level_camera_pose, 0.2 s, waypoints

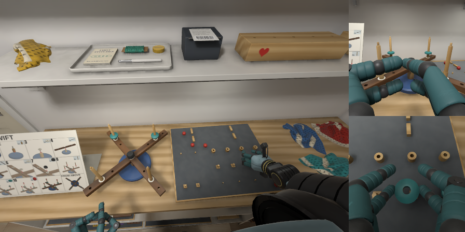R 367 645 355, -5 69 73, 100 0 7, 30, tips 19 -23 131, 19 23 131, -19 26 132, -19 -26 132. L -233 531 110, 3 -16 99, 100 0 -3, 0, tips 1 0 133, 19 -13 105, -19 -13 106, -19 13 105. Base. Head -24 46. Camera 724, 0 72 70, 100 0 0
R592661339495569573600500507030t500500500i500500500m500500500r500500500 L442633278503484599600500497000t500500500i500500500m500500500r500500500 B500500500 E500500

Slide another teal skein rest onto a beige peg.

R581656340487569572598500518031m500492498r500508498
